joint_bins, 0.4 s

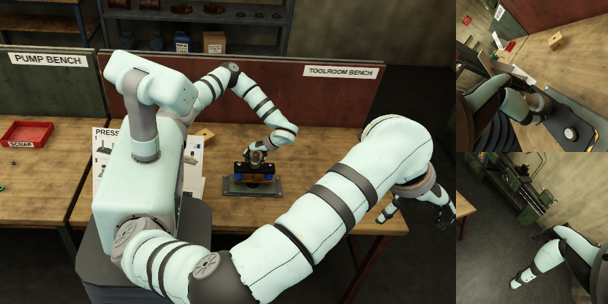R joints 135 70 -98 81 -104 96 -172, 507 -241 616, 0 0 -100, 100 0 0, 81, tips 13 -10 103, 18 89 104, 3 90 105. L joints 67 78 -87 105 -120 119 -18, 320 387 155, 0 0 -100, 96 -29 0, 37, tips 14 -12 105, 18 -62 105, 4 -62 105. Torso joints 351. Base. Camera 176 -603 1083, 3 74 -67, 100 0 4

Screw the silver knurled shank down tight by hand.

128 128 128 128 128 128 128 255 128 128 128 128 128 128 128 128 128 142 126 111 145 102 129 96 70 128 128 128 128 128 128 128 128 128 128 128 128 128
